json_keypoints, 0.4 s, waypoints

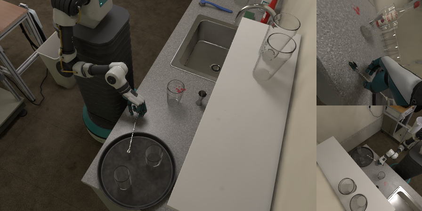R 402 -342 35, 14 -44 -89, 96 29 0, 24, tips 15 28 125, 24 67 126, 6 66 125, -10 41 65, -22 40 57. Camera 706 -867 1079, -18 50 -85, 91 41 5
{"arm": {"points": [385.6, -289.1, 141.7, 381.0, -348.6, 35.4, 422.9, -335.8, 35.4], "thumb": [14.7, 27.6, 124.8], "index": [23.7, 66.6, 125.5], "middle": [5.9, 66.2, 125.4], "ring": [-10.2, 40.5, 64.9], "little": [-21.8, 39.5, 57.5]}}

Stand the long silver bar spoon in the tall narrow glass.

{"arm": {"points": [402.1, -348.1, 184.9, 391.9, -387.5, 69.8, 434.2, -374.0, 70.1], "thumb": [14.7, 26.8, 124.7], "index": [24.3, 67.4, 125.4], "middle": [5.9, 66.4, 125.5], "ring": [-10.2, 40.8, 65.6], "little": [-21.0, 39.6, 58.7]}}
